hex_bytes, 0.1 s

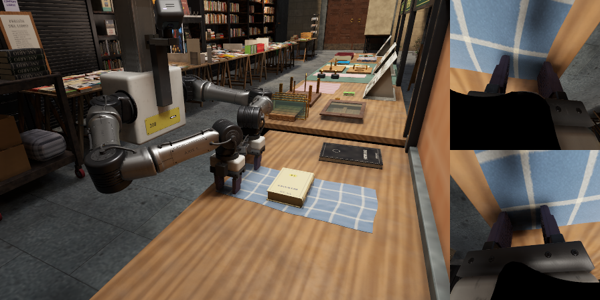R -4 459 771, 0 100 0, 88 0 -48, 47. L 74 457 918, 0 100 0, -88 0 47, 47. Camera 472, -1 40 92, 100 3 0

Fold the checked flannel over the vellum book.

7FF7FB81C80080080080C80280B8208008008007EF
